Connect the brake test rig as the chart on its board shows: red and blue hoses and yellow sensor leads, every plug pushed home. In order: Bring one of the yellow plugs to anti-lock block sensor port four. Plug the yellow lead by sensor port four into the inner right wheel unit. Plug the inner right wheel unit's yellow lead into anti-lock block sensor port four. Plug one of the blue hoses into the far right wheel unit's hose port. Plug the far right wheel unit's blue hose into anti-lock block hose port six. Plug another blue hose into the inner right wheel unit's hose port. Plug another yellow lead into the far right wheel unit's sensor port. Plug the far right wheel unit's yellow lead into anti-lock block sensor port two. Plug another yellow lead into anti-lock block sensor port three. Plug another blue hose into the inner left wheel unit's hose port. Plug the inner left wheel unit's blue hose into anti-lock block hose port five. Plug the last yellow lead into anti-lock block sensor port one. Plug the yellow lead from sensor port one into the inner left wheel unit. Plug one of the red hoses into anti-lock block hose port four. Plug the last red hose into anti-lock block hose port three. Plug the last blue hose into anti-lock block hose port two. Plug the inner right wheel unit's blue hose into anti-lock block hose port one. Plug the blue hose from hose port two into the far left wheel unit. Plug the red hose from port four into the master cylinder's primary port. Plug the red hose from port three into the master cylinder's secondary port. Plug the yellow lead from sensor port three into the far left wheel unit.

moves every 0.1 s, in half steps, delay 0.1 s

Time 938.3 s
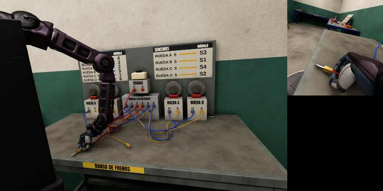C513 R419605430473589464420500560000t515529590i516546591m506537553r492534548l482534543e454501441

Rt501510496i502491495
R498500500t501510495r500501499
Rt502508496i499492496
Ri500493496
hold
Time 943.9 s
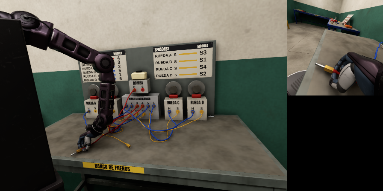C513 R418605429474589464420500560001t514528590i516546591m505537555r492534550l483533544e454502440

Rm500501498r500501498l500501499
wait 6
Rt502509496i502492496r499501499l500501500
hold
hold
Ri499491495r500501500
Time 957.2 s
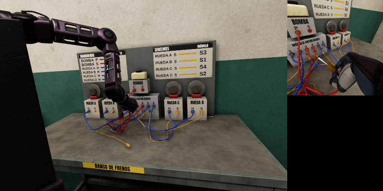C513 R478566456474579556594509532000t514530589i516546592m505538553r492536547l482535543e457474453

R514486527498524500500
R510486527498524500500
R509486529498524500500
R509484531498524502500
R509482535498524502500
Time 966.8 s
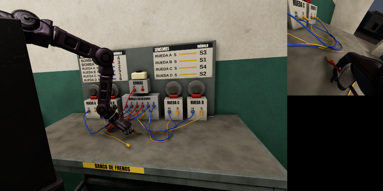C513 R473600456514595529589500455000t513535590i516542592m505538553r492536547l482535543e452494451

R490504495500506500500
R490504495498506500500
R490504495498508500500
R490506495498508500500
R490506495500506500500
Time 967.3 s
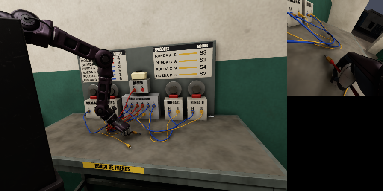C513 R472601455515595528587500451000t513535590i516542592m505538553r492536547l482535543e451496451

R492504497
hold
hold
hold
Rt503507495i502493493m500500501r500499501l500500501
Rt501495501i499507499m500499505r500499503l500499503
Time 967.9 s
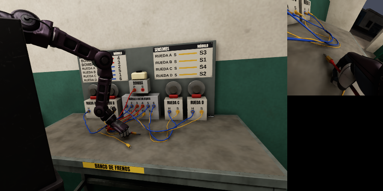C513 R470602454516595527585500448000t513535590i516542592m505538553r492536547l482535543e451497450

Rt500484501i497519500m500500506r500497506l501497505
Rt500483503i497519501m500499508r500499505l500498504
Rt499486501i498514501m500500506
Rm500500506r500500502l500500501
Rt500497499r500500503l501500503
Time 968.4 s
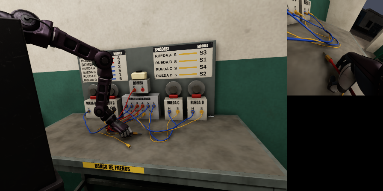C513 R470602454516595527585500448015t514521591i514559592m505537560r492534552l482533547e451497450

Rm500500502
Rm500499499
hold
Rm500500498
Rm500500498
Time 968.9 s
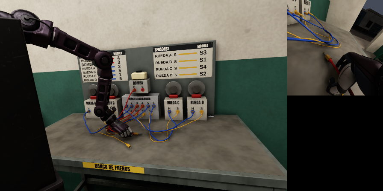C513 R470602454516595527585500448020t514517590i514562592m505536564r492534555l483533550e451497450

hold
hold
hold
R500494496
R501488494
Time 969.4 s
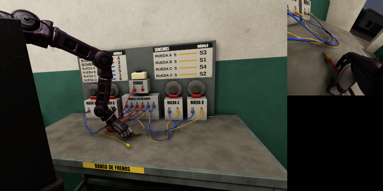C513 R470602454516595527585500448020t514517590i514562592m505537562r492534556l483533550e451497450

R505482494500502500500
R508478495
R508476497502508498500
R508480497502514496500
R506482497504518496500
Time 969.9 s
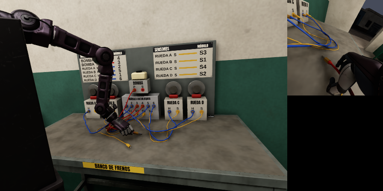C513 R472598453517595527584500446020t514517590i514562592m505537562r492534556l483533550e452492452

R504484496504518498500
R504484498504518498500
R506484497502518496500
R506484497502518496500
R506486497504520496500
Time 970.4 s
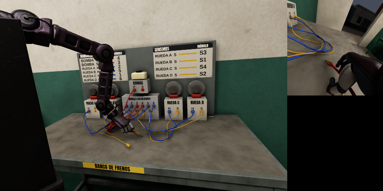C513 R474594452524593527575500434020t514517590i514562592m505537562r492534556l483533550e452489454

R504488500504520498500
R504488500504518498500
R504490500504518496500
R502492500504518496500
R502494500502514498500
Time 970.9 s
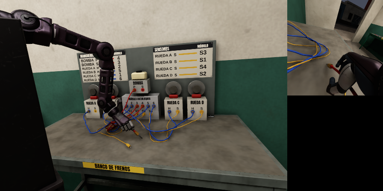C513 R476591452531592525563500422020t514517590i514562592m505537562r492534556l483533550e452487455

R502496500502510498500
hold
R498498500500502500500
hold
hold
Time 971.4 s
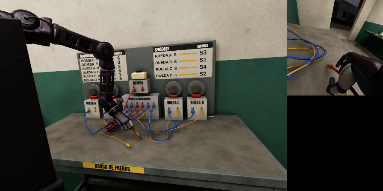C513 R477591452534591524556500417020t514517590i514562592m505537562r492534556l483533550e452486456

hold
R498502496498500498500
R499506494494500497500
R503508492489500493500
R505510490485500491500
R507508487483500491500
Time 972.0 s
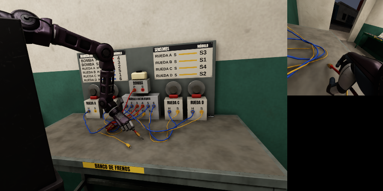C513 R478592451536591520556496418020t514517590i514562592m505537562r492534556l483533550e452489455

R507506483483500491500
R509504483485500491500
R508504481485500491500
R508502481485500493500
R508500479486502495500
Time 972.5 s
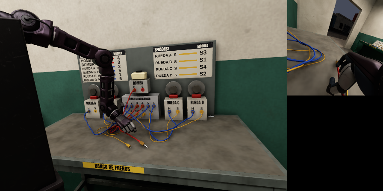C513 R481594447542590507556480419020t514517590i514562592m505537562r492534556l483533550e450495452

R512498477486502495500
R512496475488500495500
R512494475487500493500e503512486
R512492477487500493500e503510486
R510492479490502495500
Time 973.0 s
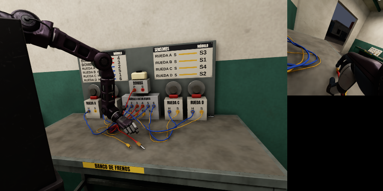C513 R484593441546589496554468422020t514517590i514562592m505537562r492534556l483533550e450498450

R509494483494502497500
R505496490
hold
hold
hold
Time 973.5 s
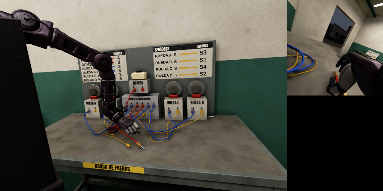C513 R486592437548587491552463423020t514517590i514562592m505537562r492534556l483533550e450499449

R496488500
R498478500
R498464500
R498456500
R498458500
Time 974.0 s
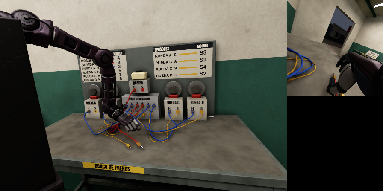C513 R486587438549587491552463423020t514517590i514562592m505537562r492534556l483533550e451495451

R496468500
R496480498
hold
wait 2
R498500502
R503500506506500499500
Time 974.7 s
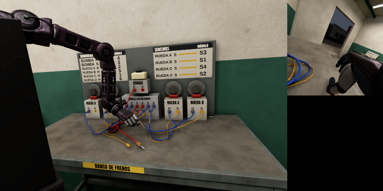C513 R486582437549587491552463423020t514517590i514562592m505537562r492534556l483533550e452488454

R509502513516498497500
R516504525528498498500
R523506534540498499500
R526504544550500502500
R524504550557502505500
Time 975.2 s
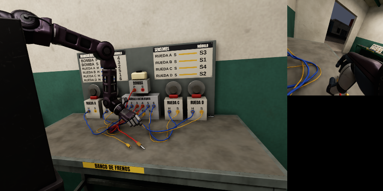C513 R490583443550586507553477418020t514517590i514562592m505537562r492534556l483533550e453486455

R521502554561506513500
R515500553560510521500
R504498546555516529500
R493496535547522536500
R483492517536530541500
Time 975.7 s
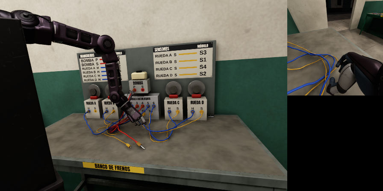C513 R495584457541579546545527415020t514517590i514562592m505537562r492534556l483533550e454479457

R476488498522536546500
R470482478508542545500
R468472459492546543500
R471462442477550536500
R476450428464552527500
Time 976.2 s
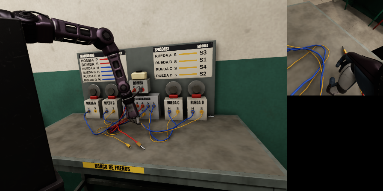C513 R489581457527583548502549413020t514517590i514562592m505537562r492534556l483533550e452471461

R481442421457550516500
R486436425455546508500
R490436433456540502500e493482509
R495438442459532495500e497486506
R496446452465526493500
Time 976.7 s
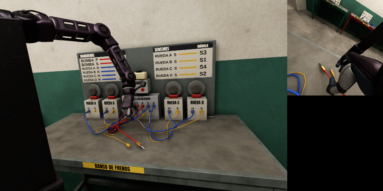C513 R485567438526596505460516410020t514516590i514562592m505537562r492534556l483533550e448465466

R497458466473518494500
R498474480484512495500
R497488492
hold
hold
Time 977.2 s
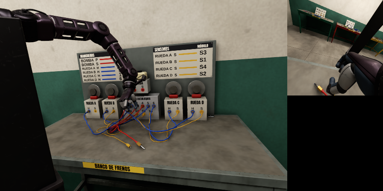C513 R485558430530594483448501415020t514516590i514562592m505537562r492534556l483533550e447463467

hold
R498502500e504506498
R498512500e504514498
R498524500e502528498
R498538498e506538496
R496544498e507544493
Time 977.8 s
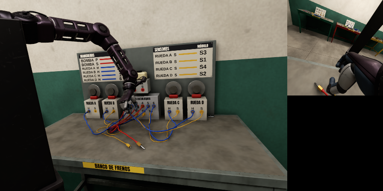C513 R485561430530594483447501415020t514516590i514562592m505537562r492534556l483533550e447466467

R496542500e505542494
R496536500e504538498
R498532498e502536498
R496534498e502538498
R498532500e500536500
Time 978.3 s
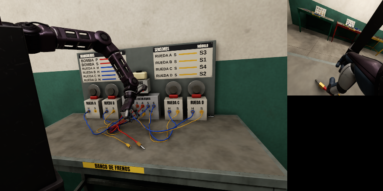C513 R485571430530594483448501415020t514516590i514562592m505537562r492534556l483533550e448475466

R498532500e500536500
R498534500e502538498
R496532500e500536500
R496534500e502538500
R496534500e502538500
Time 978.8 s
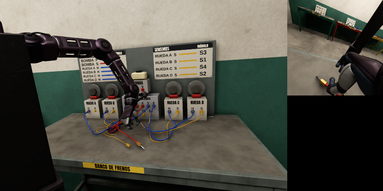C513 R485580430530594483448501415020t514516590i514562592m505537562r492534556l483533550e448484466

R498536498e502540498
R498536498e502540500
R498534500e500540500
R496526500e496534504
R498514500e496522504
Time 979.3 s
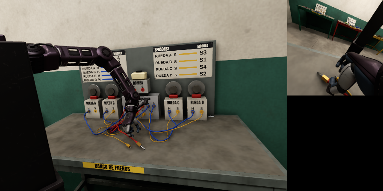C513 R485590430530594483448501415020t514516590i514562592m505537562r492534556l483533550e448494466

hold
hold
hold
hold
Rt500504500i500496500
R496502500500502500500t500503500i500497499l500500499
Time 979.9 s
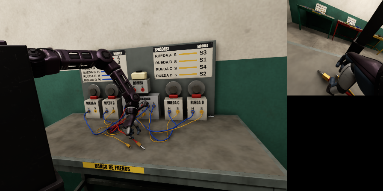C513 R485592430530594483448501415020t514516590i514562592m505537562r492534556l483533550e447496467

R496506500500504502500t500502500i500498500
R496508502502506504500t500503499i500496499
R498510502504508506500t501500500i500499500
R498510504504508506500t501503499i501496499r500500499
R496510502502510504500t500500501i500501500r499500500
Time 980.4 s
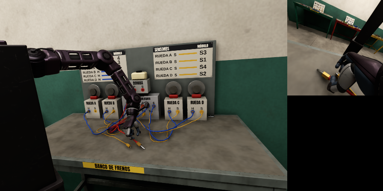C513 R485593430527595483444501417014t514521590i514557591m505536562r492534556l482533550e449498465

R496510502502510504500
R496510502504508504500l500500501
R496510500504508506500
R498510500504508504500r501500500
R498510498502508504500
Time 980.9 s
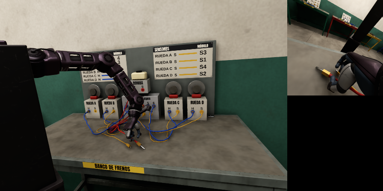C513 R484596431521596484438501422014t514521591i514558591m505536562r491534555l482533550e451501463

R498512500502506504500
R498512500502504504500
R498512500
R498510498500502500500
R498510498
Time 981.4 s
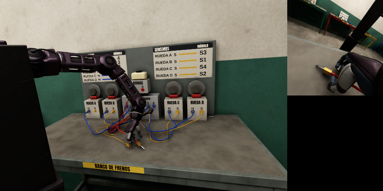C513 R484599431518597485434500425014t514521591i514558591m505536562r492534555l482533550e453504460

R498510498
R498506500
hold
hold
hold
R498498500502502500500
